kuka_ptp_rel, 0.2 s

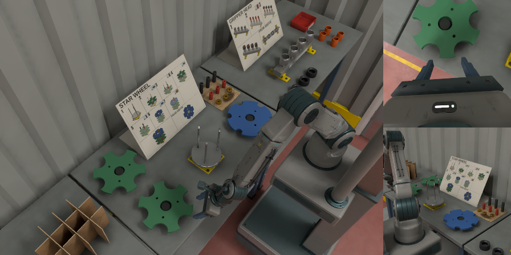R joints -65 38 9 109 -76 27 109, 313 523 78, 47 27 -84, 51 -86 0, 70. Torso joints 557. Base. Camera -12 969 1308, 38 -47 -80, -76 -65 1

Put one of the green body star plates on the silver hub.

PTP_REL {A1 -0.36, A2 3.04, A3 -1.72, A4 -2.23, A5 -2.60, A6 -1.11, A7 2.40}
